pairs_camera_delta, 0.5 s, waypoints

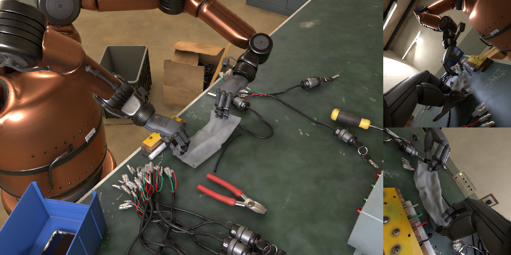R -37 49 1010, 24 75 62, 92 3 -39, 18, tips 13 24 105, 17 55 106, 3 54 105, -10 55 102. L 76 -38 1061, -25 92 31, 53 -14 83, 0, tips 11 -33 105, 15 -44 106, 4 -42 106, -10 -38 102. Camera 755, -5 -72 -69

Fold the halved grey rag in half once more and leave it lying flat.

R: position x=+3 y=-10 z=-15 rotation rx=+3.2 ry=-4.7 rz=+7.7 grip=+1 thumb thumb_x=+0 thumb_y=+0 thumb_z=+0 index index_x=+0 index_y=+0 index_z=+0 middle middle_x=+0 middle_y=+0 middle_z=+0 ring ring_x=+0 ring_y=+0 ring_z=+0 | L: position x=+0 y=+0 z=+1 thumb thumb_x=+3 thumb_y=-21 thumb_z=-9 index index_x=+2 index_y=+14 index_z=-6 middle middle_x=+0 middle_y=+6 middle_z=-3 ring ring_x=+0 ring_y=-1 ring_z=+0
